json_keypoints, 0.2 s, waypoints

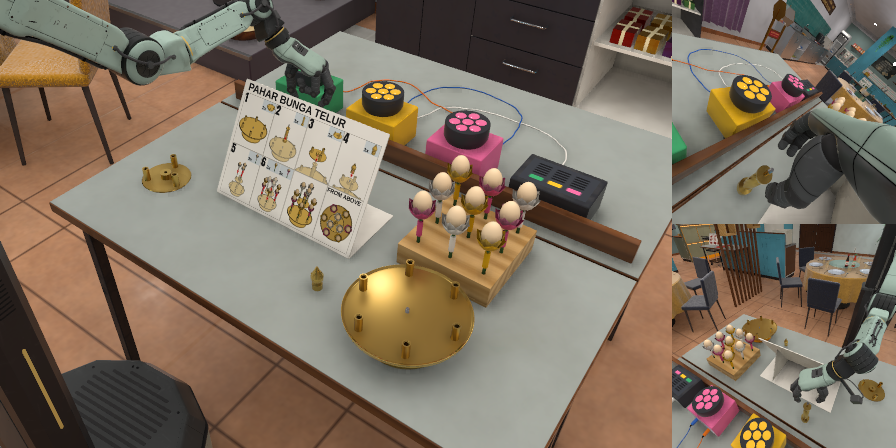R 756 -233 189, 0 0 -100, 26 -97 0, 57, tips 20 18 149, 31 94 150, 8 93 150, -14 48 80. Base. Camera -494 -1064 1060, 65 39 -66, 51 -86 0
{"arm": {"points": [756.6, -233.3, 309.4, 746.6, -195.9, 189.5, 766.3, -270.0, 189.3], "thumb": [19.9, 18.0, 148.9], "index": [30.5, 94.1, 150.1], "middle": [8.1, 93.3, 150.3], "ring": [-13.5, 48.4, 79.9]}, "base": [0.0, 0.0, 0.000]}

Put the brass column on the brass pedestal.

{"arm": {"points": [756.7, -233.8, 284.5, 747.1, -197.0, 164.6, 766.5, -270.1, 164.4], "thumb": [19.4, 18.6, 148.9], "index": [30.5, 92.7, 150.1], "middle": [8.1, 92.8, 150.4], "ring": [-13.5, 48.4, 78.9]}}
